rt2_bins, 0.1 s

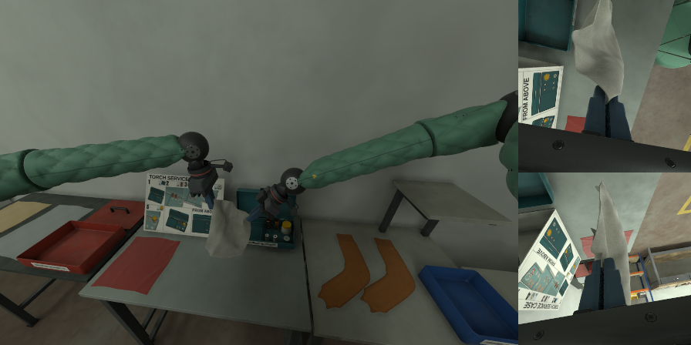R 618 7 271, 0 69 -72, -100 2 2, 2. L 621 136 332, -2 -13 -99, -98 18 0, 2. Camera 155 -4 719, 87 -4 -49, -5 -100 0

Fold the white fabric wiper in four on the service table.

0 126 124 130 116 129 125 254 128 128 126 130 127 128 254
